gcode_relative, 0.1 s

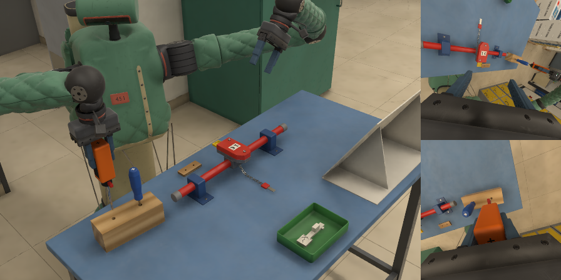R 712 -253 270, -1 0 -100, 18 -98 -1, 42. L 571 308 329, 18 -59 -79, 24 -75 62, 80. Base. Camera 1709 -428 959, -75 36 -56, 46 89 -5

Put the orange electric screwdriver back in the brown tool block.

T1 G91 G1 X0.2 Y-0.6 Z-9.0 A0.0 B0.0 C0.0 S31.8
